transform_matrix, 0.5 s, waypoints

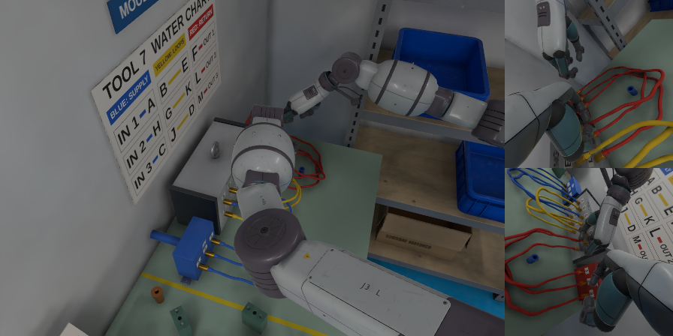R 711 -496 142, 35 -23 -91, 55 83 0, 13, tips 24 35 133, 26 81 135, 9 54 93. L 735 -323 102, 24 13 -96, -23 97 7, 0, tips 24 -43 133, 28 -68 135, 9 -54 85. Base. Camera 299 428 961, 37 -58 -73, -85 -53 0
right matrix: -0.754 0.554 0.352 0.711 0.502 0.833 -0.233 -0.496 -0.423 0.001 -0.906 0.142; gripper: 0.013; thumb: 0.024 0.035 0.133; index: 0.026 0.081 0.135; middle: 0.009 0.054 0.093
left matrix: -0.944 -0.232 0.236 0.735 -0.207 0.970 0.126 -0.323 -0.258 0.070 -0.963 0.102; gripper: 0.000; thumb: 0.024 -0.043 0.133; index: 0.028 -0.068 0.135; middle: 0.009 -0.054 0.085
base: 0.000 0.000 0.000

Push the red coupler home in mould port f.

right matrix: -0.754 0.554 0.352 0.711 0.502 0.832 -0.234 -0.496 -0.423 0.001 -0.906 0.142; middle: 0.008 0.054 0.093
left matrix: -0.943 -0.232 0.237 0.758 -0.207 0.970 0.126 -0.317 -0.259 0.070 -0.963 0.101; thumb: 0.025 -0.050 0.130; index: 0.029 -0.062 0.132; middle: 0.009 -0.055 0.079
